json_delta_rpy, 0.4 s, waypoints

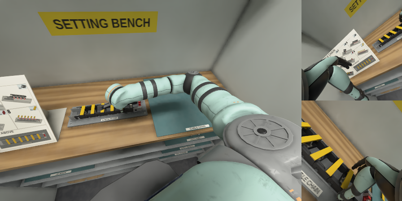R 483 -92 53, 0 0 -100, 96 -29 0, 48, tips 12 -2 105, 12 80 105, 6 37 62. L 323 341 264, -1 0 -100, -100 -1 1, 81, tips 13 10 103, 18 -89 104, 3 -90 105. Base. Head -29 47. Camera 107 -37 540, 53 -33 -78, -48 -87 4

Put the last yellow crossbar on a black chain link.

{"right": {"position": {"x": -17.7, "y": -35.7, "z": 36.2}, "rotation": {"roll": -0.4, "pitch": 0.0, "yaw": 0.2}, "thumb": {"thumb_x": 0.0, "thumb_y": -0.7, "thumb_z": 0.0}, "index": {"index_x": 0.1, "index_y": 0.2, "index_z": 0.0}, "middle": {"middle_x": 0.0, "middle_y": 0.0, "middle_z": 0.2}}, "left": {"position": {"x": 0.0, "y": 0.3, "z": -0.1}, "rotation": {"roll": -0.3, "pitch": -0.2, "yaw": -0.6}}}
